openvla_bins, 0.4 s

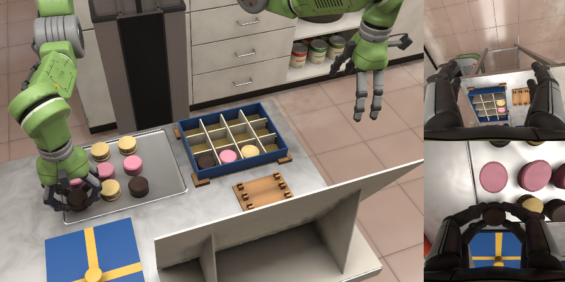R -283 118 844, -1 67 74, 95 -23 22, 21, tips 19 -19 145, 18 18 145, -18 21 146, -18 -22 146. L 316 -110 902, -1 66 75, 16 74 -66, 126, tips 19 73 147, 18 -74 146, -18 -74 146, -18 74 146. Base. Camera 1630, 1 -67 -75

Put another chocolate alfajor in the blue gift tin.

129 106 104 128 128 128 12 128 129 128 128 126 128 128 126 127 128 130 127 128 128 128 128 128 128 255 128 128 128 128 128 128 128 128 128 128 128 128 128 128 128
